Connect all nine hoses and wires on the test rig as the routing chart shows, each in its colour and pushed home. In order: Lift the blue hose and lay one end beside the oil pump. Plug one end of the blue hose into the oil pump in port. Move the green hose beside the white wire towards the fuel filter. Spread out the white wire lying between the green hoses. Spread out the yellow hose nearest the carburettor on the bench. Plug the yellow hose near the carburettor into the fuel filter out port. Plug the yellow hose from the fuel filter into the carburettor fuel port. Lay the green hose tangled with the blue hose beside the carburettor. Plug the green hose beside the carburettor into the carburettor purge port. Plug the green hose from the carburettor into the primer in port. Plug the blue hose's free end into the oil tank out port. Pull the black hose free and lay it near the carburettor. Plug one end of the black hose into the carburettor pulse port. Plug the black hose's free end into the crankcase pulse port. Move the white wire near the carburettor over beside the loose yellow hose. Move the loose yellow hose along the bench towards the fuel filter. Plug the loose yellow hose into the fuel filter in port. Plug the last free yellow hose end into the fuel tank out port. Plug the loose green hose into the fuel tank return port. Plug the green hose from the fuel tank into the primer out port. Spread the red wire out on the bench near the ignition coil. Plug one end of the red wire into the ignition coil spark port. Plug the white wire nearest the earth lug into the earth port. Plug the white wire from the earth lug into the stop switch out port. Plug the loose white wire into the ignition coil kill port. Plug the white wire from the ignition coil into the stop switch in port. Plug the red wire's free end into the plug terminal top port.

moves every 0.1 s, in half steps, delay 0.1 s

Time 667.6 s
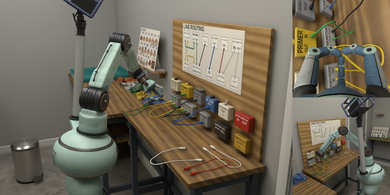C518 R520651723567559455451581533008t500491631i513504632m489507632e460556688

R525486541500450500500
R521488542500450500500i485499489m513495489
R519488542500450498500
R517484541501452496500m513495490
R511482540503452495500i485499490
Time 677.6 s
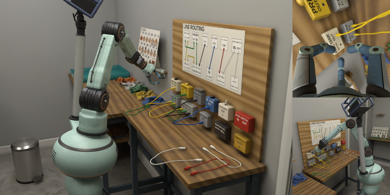C518 R519627751572567517441545567032t500476633i521512633m479512633e454540669

R477506519557570528500
R478506522557572530500
R479508520555574530500
R479508520551574529500
R479506520549574528500
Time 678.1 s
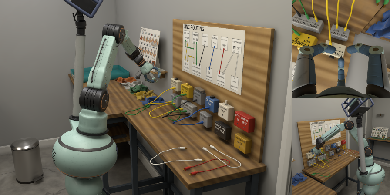C518 R513630756561579510498488599032t500476633i521512633m479512633e454543674

R477506517548578530500
R478506515546580530500
R479506518542580529500
R479506518540580530500
R477506517538582532500
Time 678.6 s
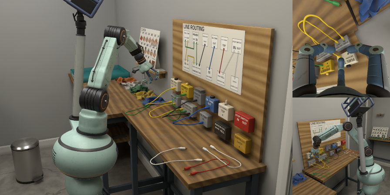C518 R506632761544590507570461560032t500476633i521512633m479512633e455546678

R477508517534584531500
R477512517529582532500
R477520517525584533500
R479546518516586535500
R479572518510584535500
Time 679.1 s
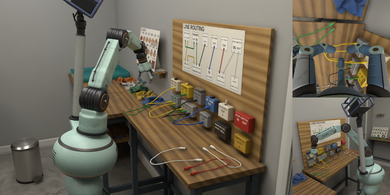C518 R499636765521598507596481480032t500476633i521512633m479512633e458550682

R482590514501570529500
R486594509496554524500
R492574506496536517500
R497548505496520509500
R498524501497508503500
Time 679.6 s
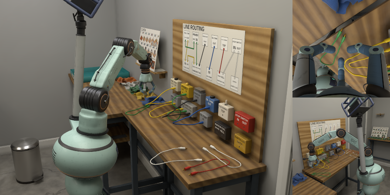C518 R495658768501600500575500433032t500476633i521512633m479512633e464563692

R498508500500502502500
hold
hold
hold
R499512504
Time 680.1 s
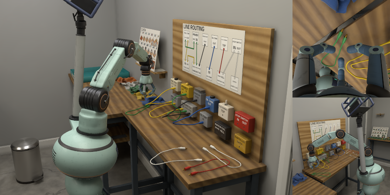C518 R495660768499600500573500432032t500476633i521512633m479512633e465565694

R498526510
R494542515500498498500
R491554519500496498500
R493558521
R495556519502498500500
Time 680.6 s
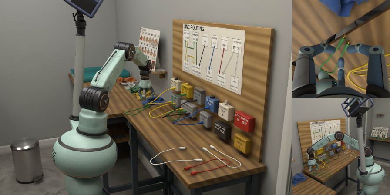C518 R493670772500600499574500433032t500476633i521512633m479512633e465570697

R497548512502498500500
R500536502
R500526500
R500520500
R500512500
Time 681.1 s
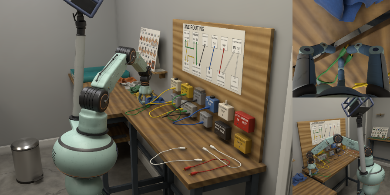C518 R493680774500600500575500434032t500476633i520511631m479512633e466577701

Ri501502503
Rt500512500i502503503m510494500
Rt500503499i500501502m503498498
Rt500505497i495498499m507496495
Rt500505496i489495497m509495493
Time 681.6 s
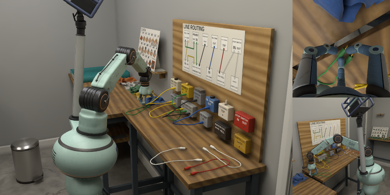C518 R493680774500600501575500434023t500482632i520510630m484509632e466578701

Rt500507497m509495495
Ri492497498
Rt500507497i493496497m506495497
Ri493496497
Rt500508496i493496496
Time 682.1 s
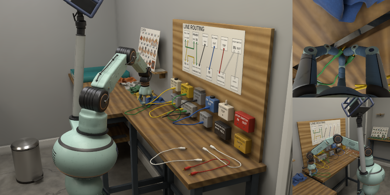C518 R493681774500600500575500434013t500484631i513507629m491508628e466578702

hold
Rm503494497
hold
hold
R499490498
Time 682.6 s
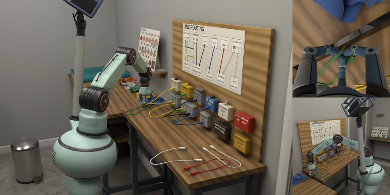C518 R493681774500600500575500434011t500484632i512507629m492508628e466578702

R499476496
R499462496500502500500
R498456491i496497498m502494498
R492446484500504500500
R485438476500506500500
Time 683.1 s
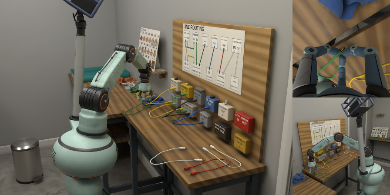C518 R492672772500600500574500433010t500484632i510506628m492508629e465573699

R481430469503508497500
R481426467506508493500
R481426467506506491500
R483426469508506492500i498498499m501493497
R483428469509504490500
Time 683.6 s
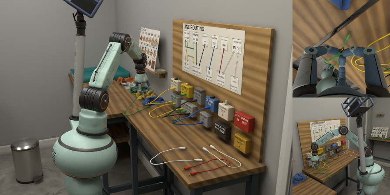C518 R488653764506600506570500428009t500484632i509505628m492508629e460556687

R485430470511504488500
R483428467511504488500
R483426469509504488500
R485426470509504488500t500508494i499498500m501492497
R487428468511504488500
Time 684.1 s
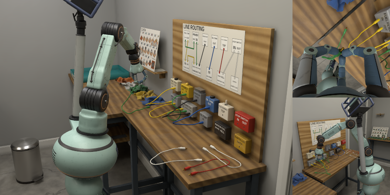C518 R484633756517597516567500426009t500484632i509505628m492507629e453540670

R492426465511504488500
R496424464509504488500
R498424465507502487500t500508493i500499500m501491497
R503428464507502489500
R505430462509502490500t500507497i495497497m506496497
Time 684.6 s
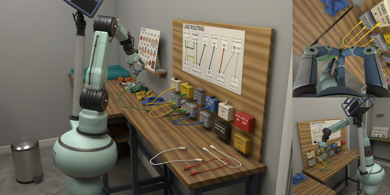C518 R482614748528593524565500424007t500486631i509505629m492505629e446531651

R507430463509500490500t500503501i494498497
R500502502500500500500t500499505i500501504m500503505
Rt500500505i500500505m500501505
R500524516t500501503i499500503m501501503
Rt500504501i497498501m503499501
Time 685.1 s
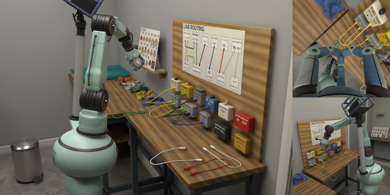C518 R483607744532591527564500423002t500490632i508505632m493504632e444529644

Rt500505500i496498500m504498500
Rt500502499i498499499m502499499
Rt500506496i493496495m508496495
Rt500509493i489493491m512493490
Rt500510493i488493490m513492490
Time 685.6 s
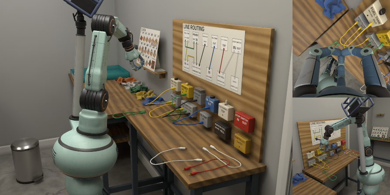C518 R483607744532591527564500423000t500493633i507504633m494504633e444529645

Rm512492490
hold
hold
R497516497497500505500t500507494i491495492m510494491
R493534496493498511500t500497497i500500496m500500496
R489556495492496517500t500486500i512507500m488507500
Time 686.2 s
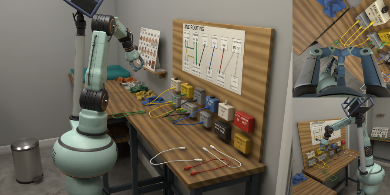C518 R482609743529592525564501424000t500493633i506503632m495503633e445529645

R485576492489496520500t500481502i517510501m483510501
R481588491488494524500t500484503
R480594491485494527500t500492500
R482592489485496527500m496502500
R482594488485496527500i501501500
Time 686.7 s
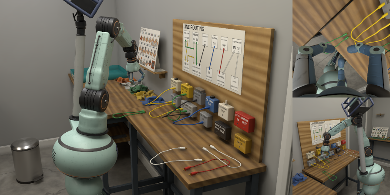C518 R478629741510598517567505426034t500474634i522512633m479512633e449532655

R482594488486496525500
R482592489486498525500
R480592489485498527500
R480592489485498527500
R481590491486498523500
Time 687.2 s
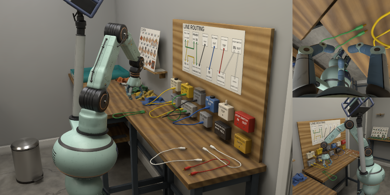C518 R471657737483599501567512427037t500474633i523513633m477513633e457542670

R483584492489498520500
R487570493492498515500
R493554496496500507500
R497540497
R500528502
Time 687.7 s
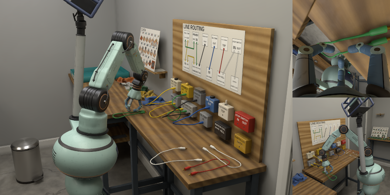C518 R467676736470595493566515426037t500474633i523513633m477513633e464554683

R499512512500496500500
R496502524500492500500
R494500534500490500500
R494500535500488500500
R493500537500488500500
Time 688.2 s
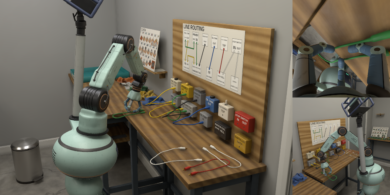C518 R467679740470595491569515430037t500474633i523513633m477513633e465558687

R493498537502490500500
R494500534502490500500
R495496528500490500500
R499484514
R503470503500502498500t500501500m501500500
